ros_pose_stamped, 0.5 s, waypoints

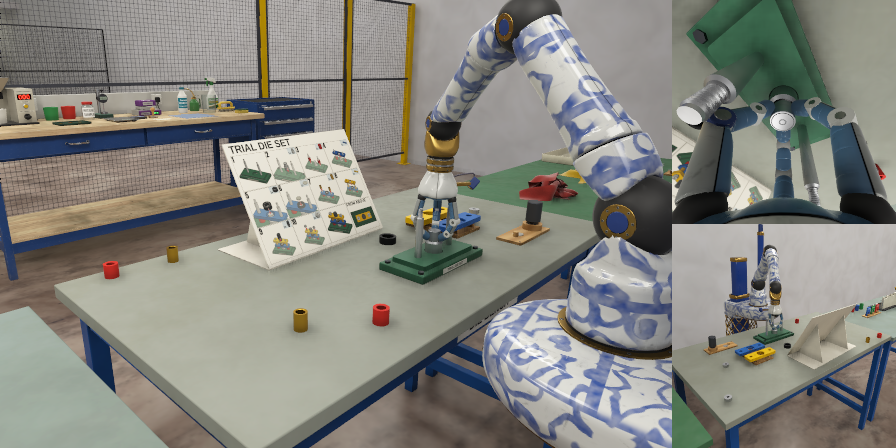R 471 -272 72, 1 -1 -100, -36 93 -1, 22, tips 0 -20 146, 17 8 145, -16 9 145. Base. Camera 17 772 442, 55 -78 -30, -82 -58 1
pose: {position: {x: 0.4706, y: -0.2725, z: 0.0715}, orientation: {x: -0.183, y: 0.983, z: -0.004, w: 0.006}}
gripper: {position: 0.0224}
thumb: {thumb_x: 0.0000, thumb_y: -0.0204, thumb_z: 0.1456}
index: {index_x: 0.0167, index_y: 0.0083, index_z: 0.1452}
middle: {middle_x: -0.0164, middle_y: 0.0086, middle_z: 0.1451}
base: {forward: 0.0000, left: 0.0000, turn_left: 0.000}

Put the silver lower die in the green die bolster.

pose: {position: {x: 0.4705, y: -0.2727, z: 0.0668}, orientation: {x: -0.183, y: 0.983, z: -0.005, w: 0.007}}
gripper: {position: 0.0057}
thumb: {thumb_x: 0.0000, thumb_y: -0.0169, thumb_z: 0.1441}
index: {index_x: 0.0122, index_y: 0.0058, index_z: 0.1432}
middle: {middle_x: -0.0124, middle_y: 0.0056, middle_z: 0.1431}
